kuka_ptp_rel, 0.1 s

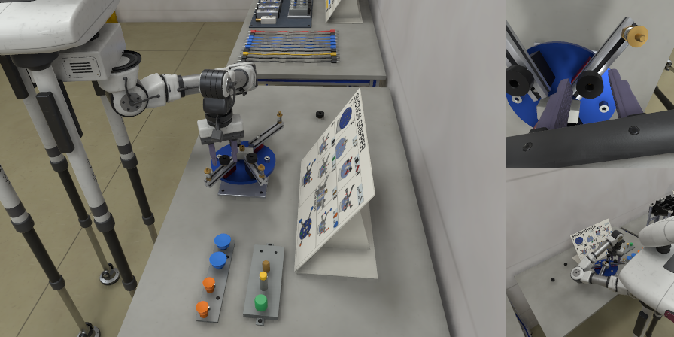R joints -29 82 65 131 79 113 152, 530 -183 136, 0 0 -100, -97 -25 0, 44. Torso joints 611. Base. Camera 661 -1060 820, -5 77 -63, 100 2 -5

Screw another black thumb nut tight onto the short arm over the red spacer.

PTP_REL {A1 -0.06, A2 0.15, A3 0.08, A4 0.00, A5 -0.06, A6 -0.16, A7 -1.47}
